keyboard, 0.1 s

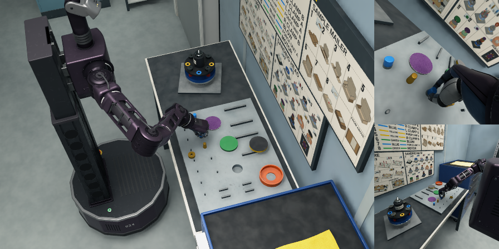R -42 1532 1165, 0 100 0, 99 0 14, 3, tips 13 27 104, 13 50 106, 6 36 57, -8 34 51, -17 33 46. Base. Camera 1577, -5 78 62, 100 7 0

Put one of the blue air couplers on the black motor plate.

> r1 x3 middle 0 0 -1 ring 0 0 -2 little 0 0 -2
